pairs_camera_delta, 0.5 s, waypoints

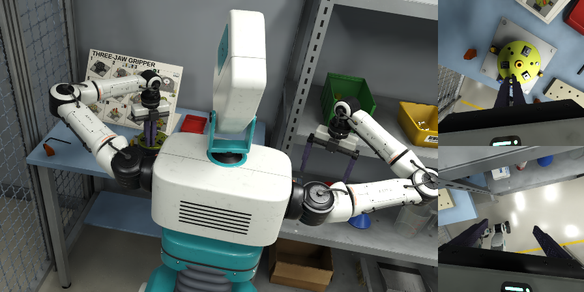R 349 95 1297, -12 81 58, 87 36 -32, 128. L -262 -14 1461, -12 81 58, 88 -19 44, 8. Base. Camera 969, 12 -81 -58

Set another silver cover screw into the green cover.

R: position x=-1 y=+0 z=+0 rotation rx=+0.1 ry=-0.2 rz=+0.3 | L: position x=-1 y=+1 z=+1 rotation rx=-7.1 ry=+48.2 rz=+34.7 grip=+14 | base forward=+0 left=+0 turn_left=+0.0
